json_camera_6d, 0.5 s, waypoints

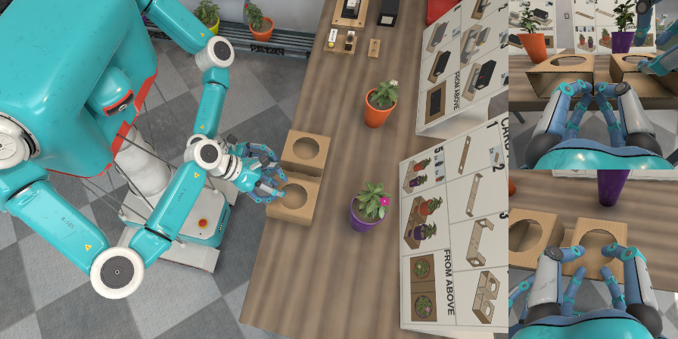R 59 45 886, 81 35 46, -49 84 22, 36, tips 0 -25 123, 24 0 123, 0 25 123, -25 0 123. L 52 -18 977, 96 20 -19, -25 30 -92, 10, tips 0 12 123, 12 0 122, 0 -12 123, -12 0 123. Base. Camera 883, -8 -46 -88
{"right": {"position": [0.059, 0.045, 0.886], "rotation": [0.312, 0.405, -0.859, -0.490, 0.843, 0.219], "gripper": 0.036, "thumb": [0.000, -0.025, 0.123], "index": [0.024, 0.000, 0.123], "middle": [0.000, 0.025, 0.123], "ring": [-0.025, 0.000, 0.123]}, "left": {"position": [0.052, -0.018, 0.977], "rotation": [0.127, -0.934, -0.335, -0.249, 0.297, -0.922], "gripper": 0.010, "thumb": [0.000, 0.012, 0.123], "index": [0.012, 0.000, 0.122], "middle": [0.000, -0.012, 0.123], "ring": [-0.012, 0.000, 0.123]}, "base": [0.000, 0.000, 0.000]}

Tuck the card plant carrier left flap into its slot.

{"right": {"position": [0.056, 0.043, 0.883], "rotation": [0.309, 0.402, -0.862, -0.488, 0.845, 0.219], "gripper": 0.042, "thumb": [0.000, -0.025, 0.123], "index": [0.025, 0.000, 0.123], "middle": [0.000, 0.030, 0.124], "ring": [-0.031, 0.000, 0.125]}, "left": {"position": [0.049, -0.028, 0.979], "rotation": [0.156, -0.929, -0.335, -0.247, 0.291, -0.924], "gripper": 0.013, "thumb": [0.000, 0.014, 0.123], "index": [0.014, 0.000, 0.123], "middle": [0.000, -0.013, 0.124], "ring": [-0.014, 0.000, 0.124]}, "base": [0.000, 0.000, 0.000]}
